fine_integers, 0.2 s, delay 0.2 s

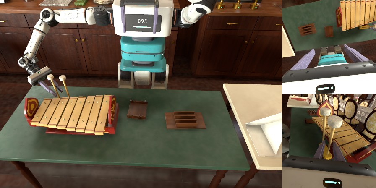R 366 -478 117, 43 77 -47, 87 -49 0, 32. L 305 -5 481, 0 0 -100, 0 -100 0, 128. Base. Camera 1172 51 871, -74 -4 -68, -6 100 0
36640,-47822,11683,-20021,-11717,-12091,3230,30516,-529,48073,31407,18,17,12800,0,0,0

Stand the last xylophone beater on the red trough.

35238,-49969,13000,-20062,-11730,-12071,3229,30506,-512,48091,31407,20,12,12800,-2,-12,-2
